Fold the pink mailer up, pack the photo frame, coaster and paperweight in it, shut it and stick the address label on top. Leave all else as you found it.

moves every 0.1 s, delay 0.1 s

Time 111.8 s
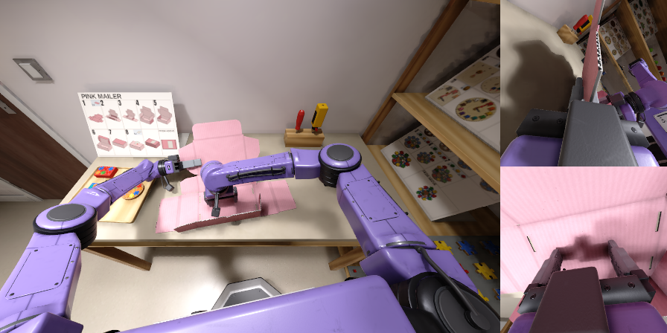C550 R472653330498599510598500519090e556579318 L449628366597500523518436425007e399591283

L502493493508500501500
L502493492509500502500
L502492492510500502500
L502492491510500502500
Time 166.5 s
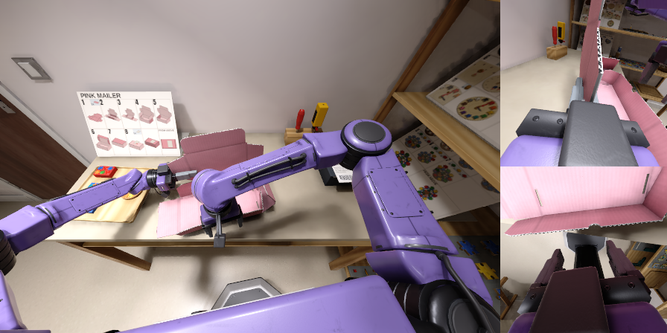C550 R483630295502600493593501537085e565562317 L452620343597501523523507403007e378580264

R533497500501487499503 L501501499500500501500
R535498503500486499500e535505496
R535498506500486499500 L500501500500500501500
R535499510500485500500 L499501500500500501500
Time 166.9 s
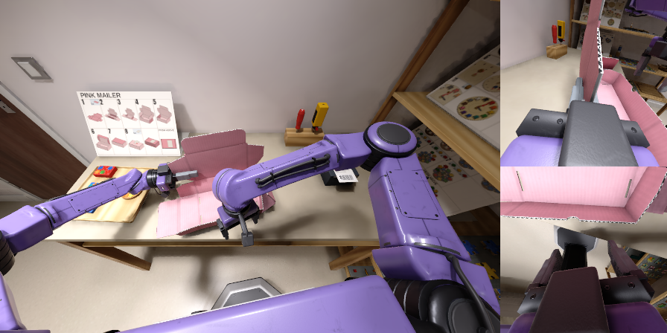C550 R495630295504600494585500552088e577564315 L452621342597502523523507403007e378580264

R534499513501484500503e538508489
R535498517501483500500
R536499520501483500500
R538500522501482500500e542512480
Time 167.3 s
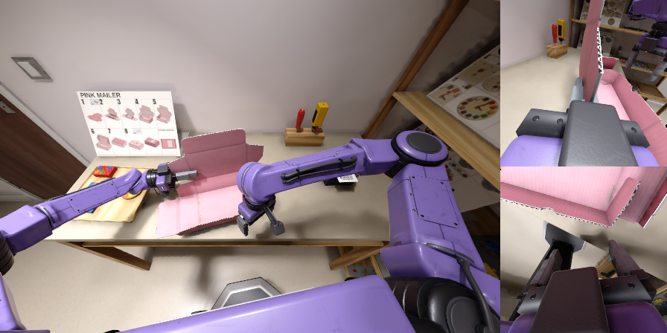C550 R509628301504600496572500569091e592566310 L452620342597502523523507403007e378579264

R538503522501482500500
R537504521501482500500
R534505519501482500500
R529505516501483500500
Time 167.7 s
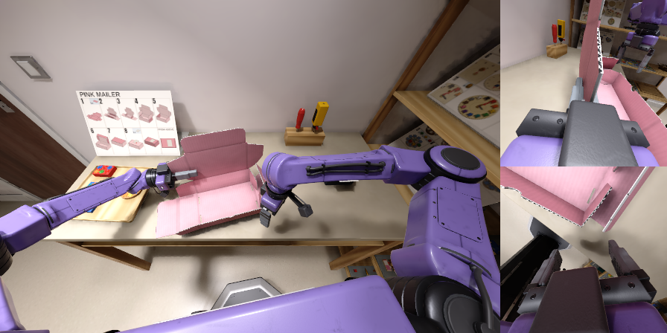C550 R523629308503600498554500584091e606570302 L452619342597502523523507403007e378579264

R524505515501483500500
R517508516500484500500
R511512519500484500500
R504516520500485500500e499513500
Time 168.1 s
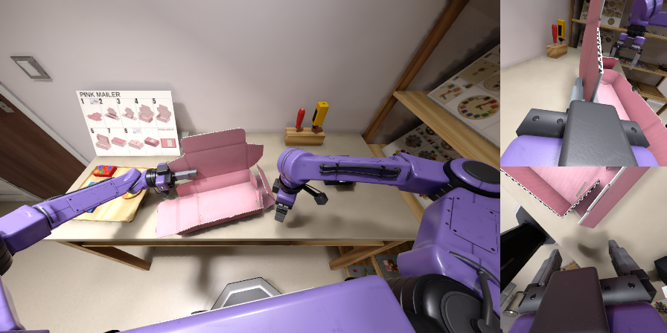C550 R530632314503600499535500594091e612573297 L452619342597502523523507403007e378579264

R500519521501486500500
R496520517500490500500
R494520513500493500500
R491518508
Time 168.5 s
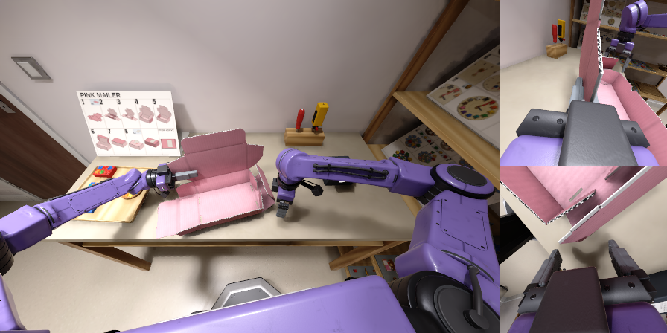C550 R530640321504600499521501598091e609578299 L452620342597502523523507403007e378579264

R490516505
R493510502
R497505501
hold
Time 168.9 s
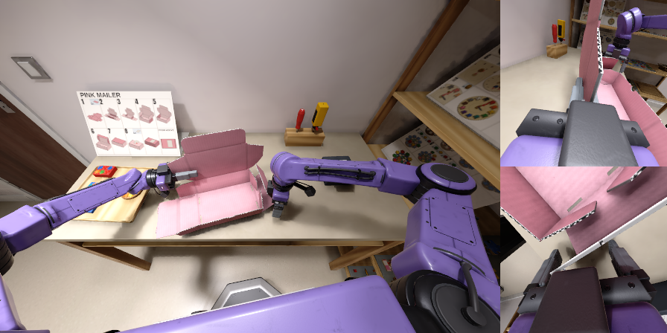C550 R528644322504600499520500598091e607579301 L452620342597502523523507403007e378579264

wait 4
R500499499
hold
hold
hold
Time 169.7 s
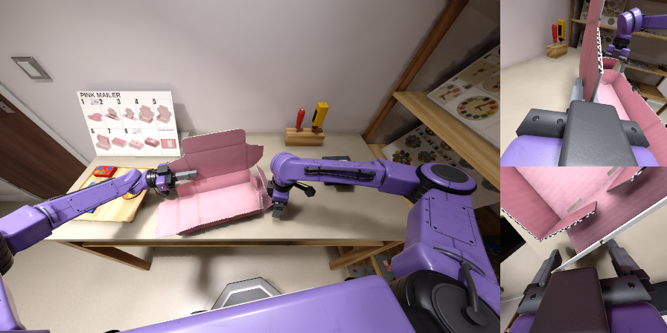C550 R528644322503600499520500598091e607579301 L452620342597502523523507403007e378579264

R498500500
R497500500
R495500499
R494500499
R493499498
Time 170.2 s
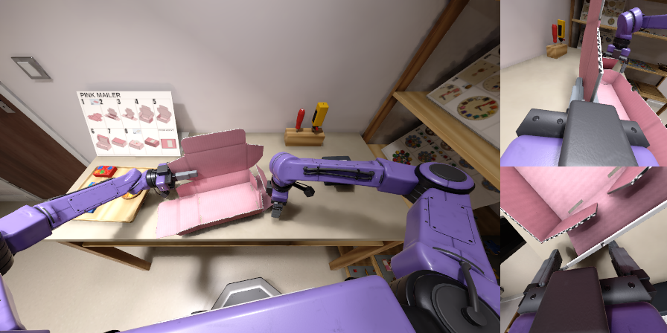C550 R526644322504600499520500598091e606579302 L452620342597502523523507403007e378579264

R493499498
R493499498e496503503
R493499498
R494498498
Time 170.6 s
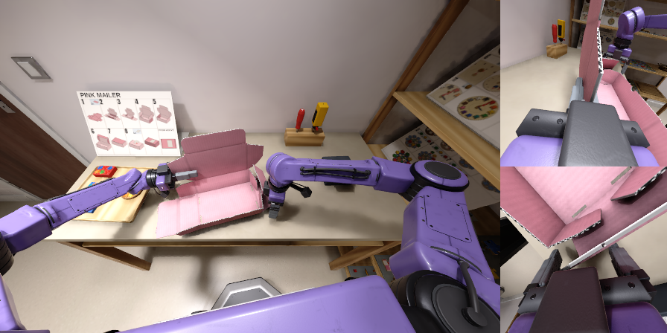C550 R524644321503600499520500598091e604580303 L452620342597502523523507403007e378579264

R495496498
R494494498
R494493498
R493494498
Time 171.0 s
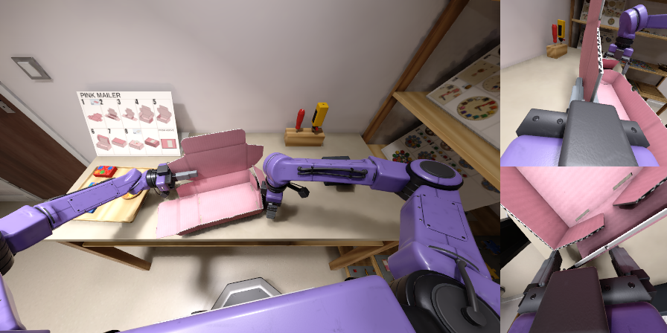C550 R522642321504600499520500598091e602579304 L452620342597502523523507403007e378579264

R493495498
R493496499
R493496499
R492497498
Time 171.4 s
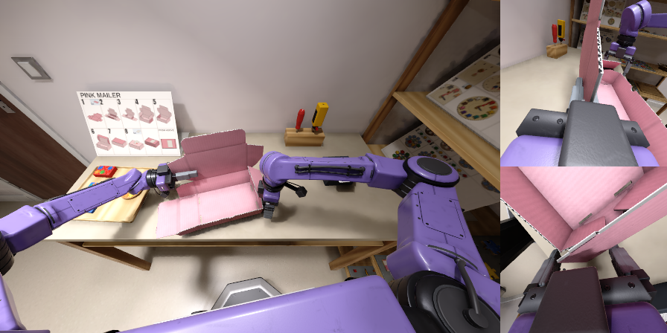C550 R519640320504600499520500598091e600578306 L452620342597502523523507403007e378579264

R491497498
R491498498
R491499498
R491499498e493503504
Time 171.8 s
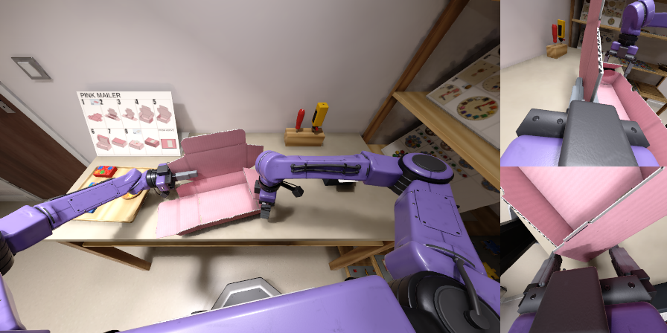C550 R516639319504600499520500598091e597577308 L452620342597502523523507403007e378579264

R492499498500500500497
R492500498
R493501499500500500495
R495501501
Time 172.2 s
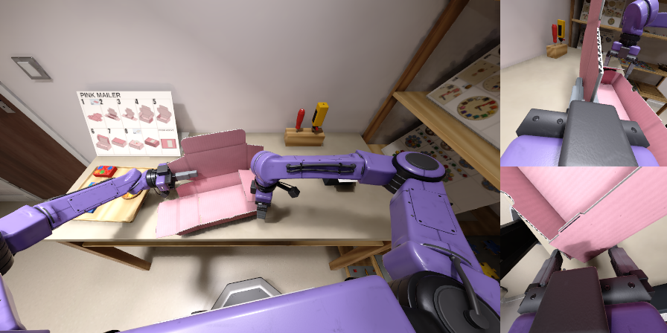C550 R513639319504600499520500598083e595578309 L452620342597502523523507403007e378579264

R497500502500500500493
R498500504
R499500505500499500493
R500500506
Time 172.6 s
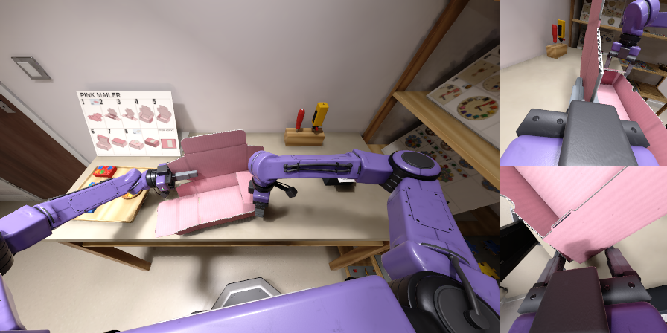C550 R512639320504600499520500598069e594578310 L452620342597502523523507403007e378579264

R500500506500500501493
R500500506
R500500506501500500496
R499500506
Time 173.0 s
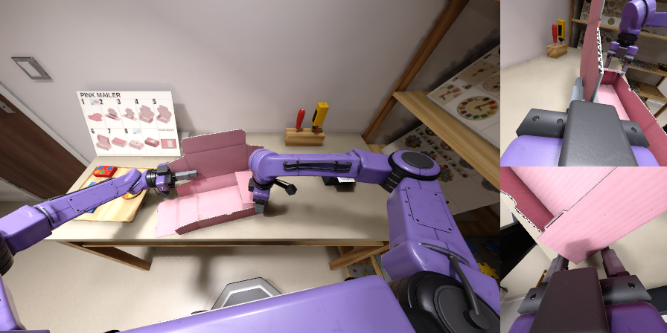C550 R512639322503600499520500598058e594578310 L452620342597502523523507403007e378579264

R499500506
R499500506
R499500506
R499500506
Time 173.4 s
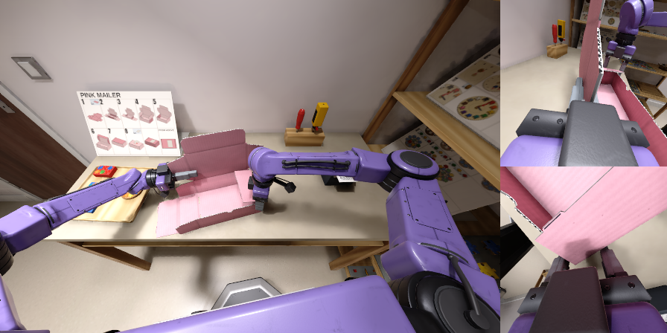C550 R512639324504600500520500598059e593578310 L452620343597502523523507403007e378579264

R498499506
R498499505
R498500505
R498500504
